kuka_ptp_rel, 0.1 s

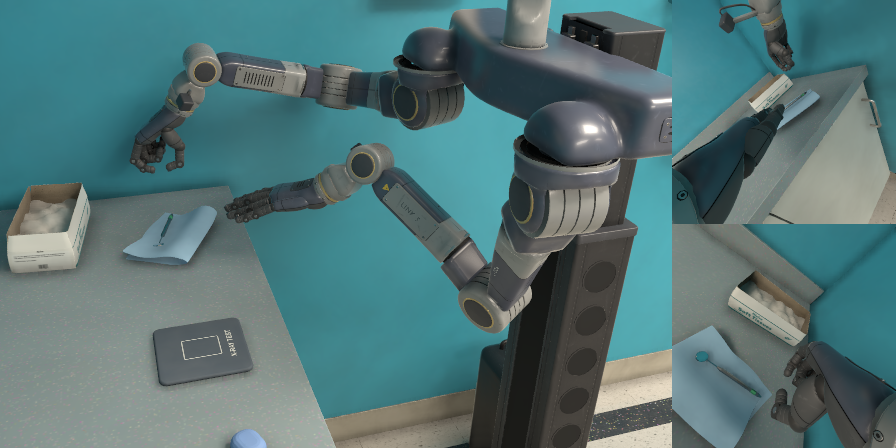R joints 71 80 -73 79 67 -74 17, 540 -463 989, -9 2 -100, 97 -22 -9, 10, tips 17 29 106, 18 65 108, 6 43 74, -10 40 66, -21 39 60. L joints -94 34 34 95 -39 -72 23, 345 -241 941, 21 -19 -96, -85 45 -28, 30, tips 56 -104 74, 26 -144 97, 4 -153 103, -17 -142 102, -39 -121 88. Torso joints 568. Camera 604 929 1584, -26 -85 -46, -96 29 1

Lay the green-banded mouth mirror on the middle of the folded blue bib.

R: PTP_REL {A1 -0.65, A2 -1.30, A3 -1.10, A4 1.48, A5 -2.27, A6 0.45, A7 3.04}
